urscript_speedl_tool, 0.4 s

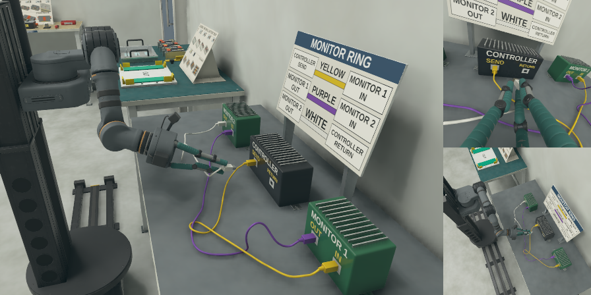R -1 478 837, 95 32 0, 28 -81 -51, 17. Base. Camera 560, 0 45 89, 100 0 0

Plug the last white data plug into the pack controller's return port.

speedl(in_tool([-0.091, 0.034, 0.134, -0.59, -0.13, -0.06]), a=5)
rq_move(255)
set_base([0.000, 0.000, 0.000])
